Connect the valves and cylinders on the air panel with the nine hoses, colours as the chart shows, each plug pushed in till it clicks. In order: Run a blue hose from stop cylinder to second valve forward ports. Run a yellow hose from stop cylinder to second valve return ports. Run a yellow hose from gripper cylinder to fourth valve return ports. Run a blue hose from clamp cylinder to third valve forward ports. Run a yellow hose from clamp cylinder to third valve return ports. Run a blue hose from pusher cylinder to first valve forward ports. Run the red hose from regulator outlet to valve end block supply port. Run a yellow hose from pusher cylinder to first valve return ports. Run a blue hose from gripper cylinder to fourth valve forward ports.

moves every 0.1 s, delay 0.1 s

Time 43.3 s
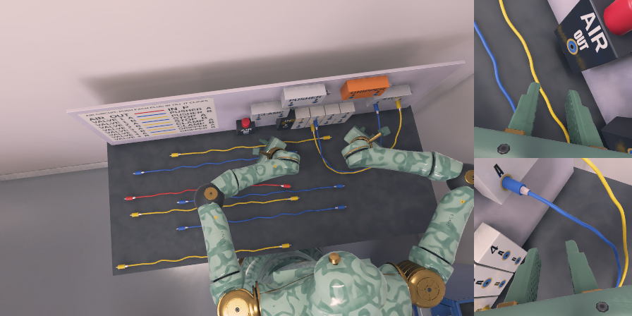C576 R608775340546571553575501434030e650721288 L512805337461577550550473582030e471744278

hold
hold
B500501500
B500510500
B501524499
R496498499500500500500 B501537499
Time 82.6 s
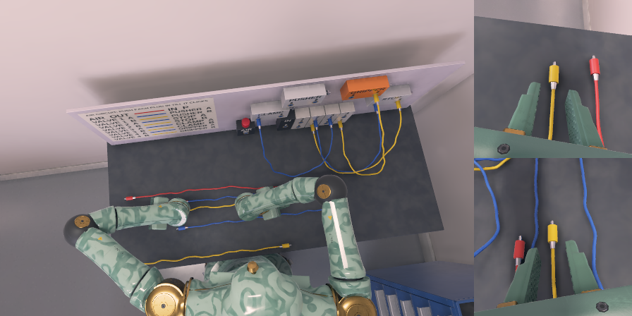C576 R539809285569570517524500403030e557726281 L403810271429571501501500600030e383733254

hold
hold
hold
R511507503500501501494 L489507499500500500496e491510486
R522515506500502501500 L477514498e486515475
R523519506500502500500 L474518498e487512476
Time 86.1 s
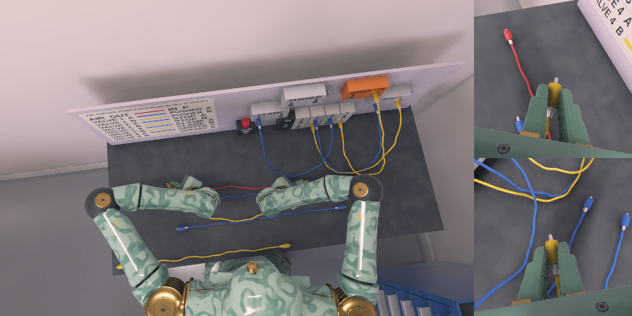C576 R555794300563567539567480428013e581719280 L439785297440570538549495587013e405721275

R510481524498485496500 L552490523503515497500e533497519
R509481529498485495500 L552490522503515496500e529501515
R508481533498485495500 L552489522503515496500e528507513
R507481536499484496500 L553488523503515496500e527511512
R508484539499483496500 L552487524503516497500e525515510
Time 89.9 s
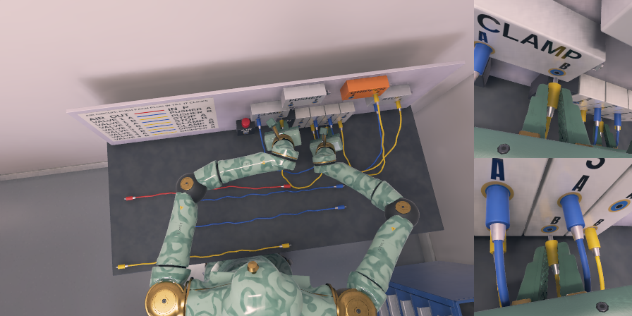C576 R583808354526561575586450511013e612741267 L530770348508569572596475513013e458741286

R499499505 L499500504
R499499505 L499499505
R499499506 L499500507
R499500508 L499500508
R499500509 L499500509
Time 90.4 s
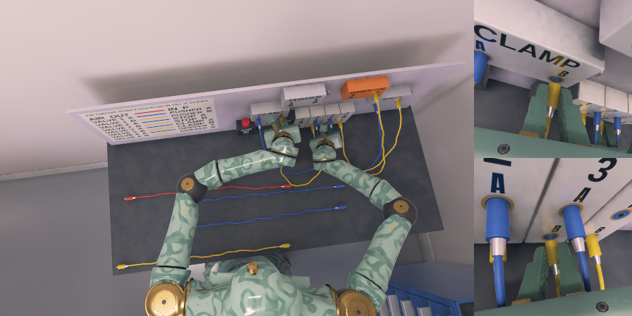C576 R583808356526562574586450512013e610741268 L530770350508569572596475513013e458741285

R499500510 L499500511
R499500512 L499500512
R499500510 L499500510
R500500504 L500500504
R500500502 L500500502
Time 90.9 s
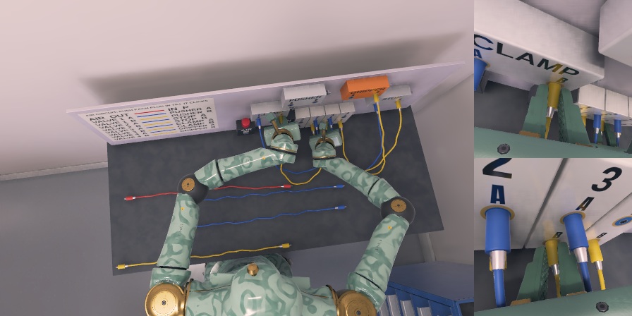C576 R582808357526562574586450512013e609741269 L530770351508570571596475513013e459741285

R500499499 L500500499
R500499498 L500500498
hold
hold
R500499499500500500514 L500500499500500500514
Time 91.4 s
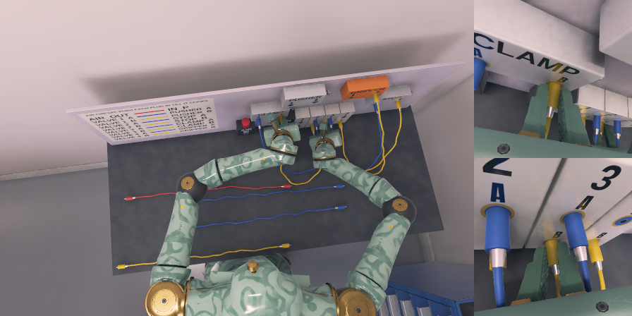C576 R582808357525561575586450512013e610741268 L530770351508568572596474513013e458741286

hold
hold
hold
R499497496 L500496496
R498492490 L499491490
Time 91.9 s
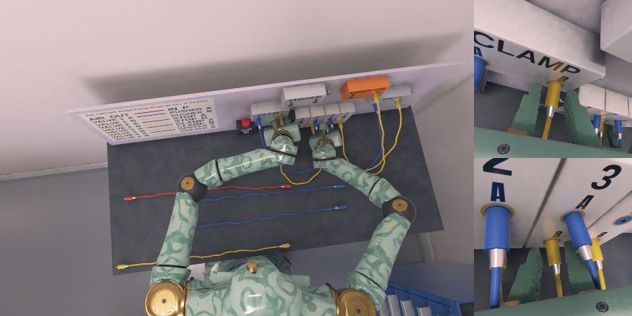C576 R582808357525562574586450512026e610741268 L530770351508568572596475513027e458741286

R495485480501502501504 L495487482500498500503
R491476467501505502500e513487492 L487486473500495501500
R489472456500509504500e513486492 L479490467499490501500
R489474452500514506500e509490494 L471500468498486502500
R489478452501517507500e505493497 L467509470497483503500
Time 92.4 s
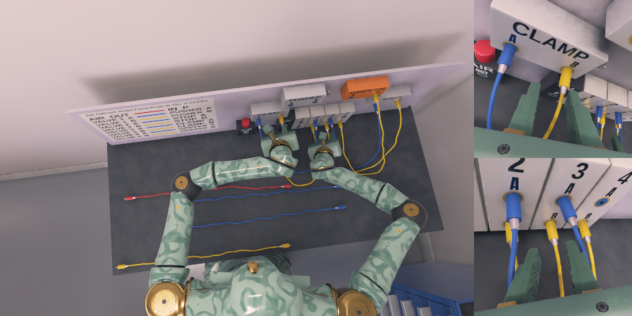C576 R579799343528562573588453505030e616736264 L525765340503569573595475520030e454740286

R491480455502518507500 L465512471497481503500
R493484456502518507500 L464514471497481503500e489489502
R496489461502518506500 L464516472497481503500e489474503
R500497468502519505500 L464518472497481504500e491464502
R505506475502520505500 L463520473496480504500
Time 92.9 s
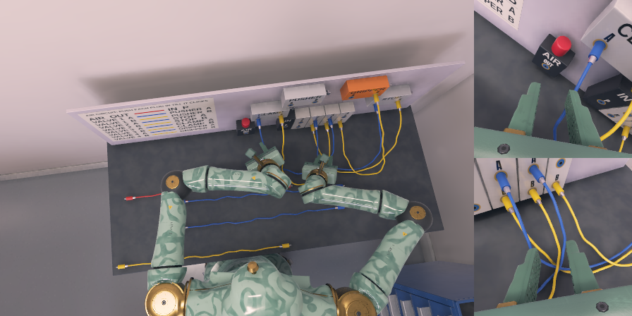C576 R574789319541564565591466475030e617734264 L506772324477571566584480550030e447736287

R509512481503519505500 L462522474496480503500
R510514486503519505500 L463523474496481503500
R510514488503519505500 L464523474496480503500
R508513489504519504500 L464523474496480503500
R507511489504518504500 L464523474496481502500
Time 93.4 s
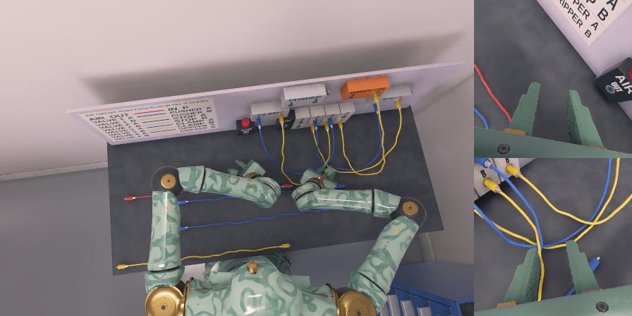C576 R578796309557565550577479440030e612735267 L484785309450573548559488580030e443722287

R506509489504518505500 L464522473496481502500e491500499
R506508489503519505500 L465520473497481503500e490501499
R506506488503519505500 L465518473497481503500e489502499
R506505488504518505500 L465517473497481502500
R506505488504518505500 L465516473497481502500
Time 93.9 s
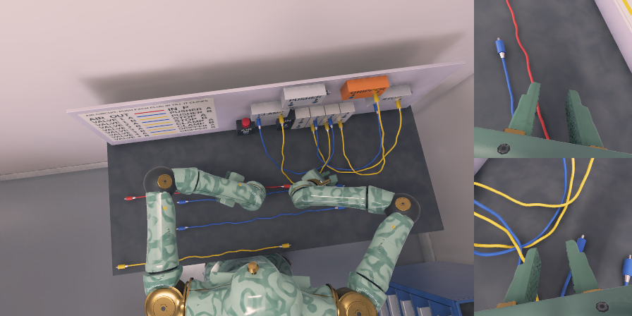C576 R581800303565567535555489417030e609734269 L467795297436572526532494594030e438723286

R505508487503517504500 L467517475497482502500e479511497
R505513488503516504500 L470522476497483502500e478519497
R503516491503513503500 L476523481497487501500
R502515495501507502500 L487519490498493501500
R501510497500503501500 L495512496
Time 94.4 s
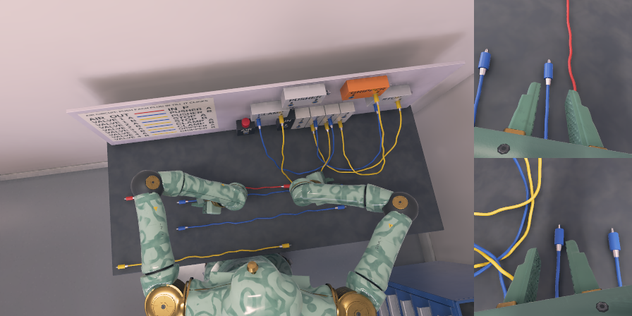C576 R584806297568570520528500404030e608734270 L450807284430571502502500600030e428729285

R501504499 L499504498500499500500
R500501499
hold
hold
hold
R511507502500501500496 L488507500500501500496
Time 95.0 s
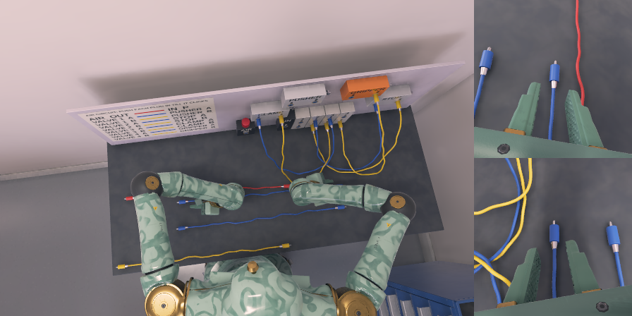C576 R584809297568571518526500403030e608736270 L449810283429571499499500600030e427732285

R522515505500502500500 L475515500
R524520506500502500500 L473519500500502500500
R519520505501502500500 L478519500
R512516502 L487516500e487516493
R504510500 L495511500
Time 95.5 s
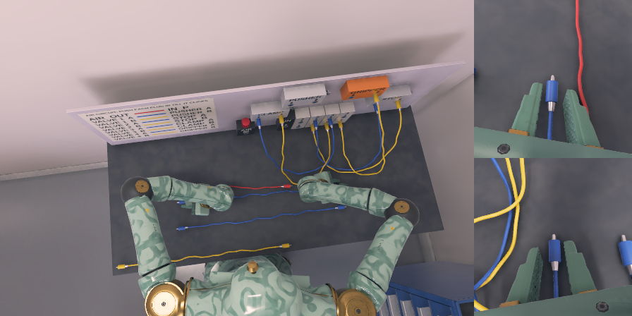C576 R594817299569571516522500403026e613742266 L438817284429571501501500600026e418738282

R500504500500500500500
hold
hold
hold
R500500499500500500490 L501500499500500500490
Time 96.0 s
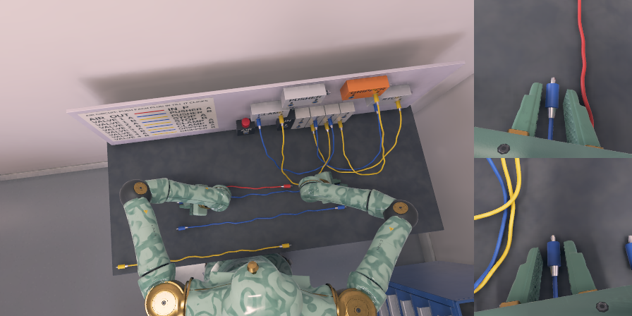C576 R595820299569571516522500402026e613744266 L437820284429571501501500600026e417741281

hold
hold
R500500500
R500500500500500500484 L500500499500500499484
hold
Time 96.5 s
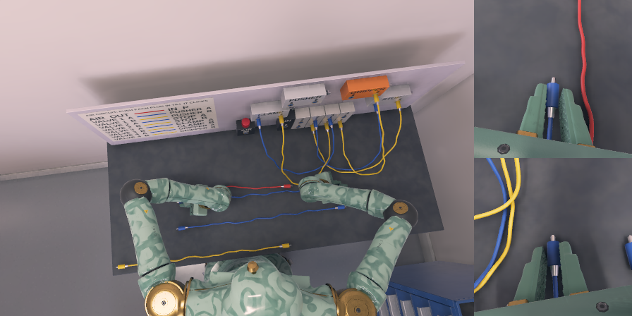C576 R595820299569571516522500402014e613744266 L437820284429571501501500600013e417741281

hold
hold
R500496499 L501496500
R499489499 L501489500
R497479502500497500500 L507477503501503500500
R493469505500492500500 L517464509501508500500
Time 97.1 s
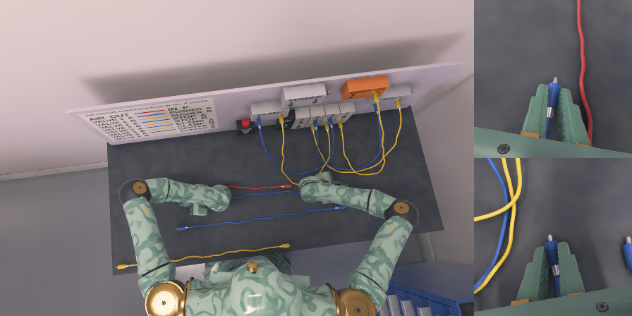C576 R594818299569571516522500402013e613743266 L438818284430571501501500600013e416739281

R491465509500488500500 L526458515501512499500
R489467512500484500500 L531457520502515499500e518471506
R488471515501482499500 L533461522503517499500
R487472518501482499500 L536462524503518498500
R486476520500482500500 L538465525503518498500
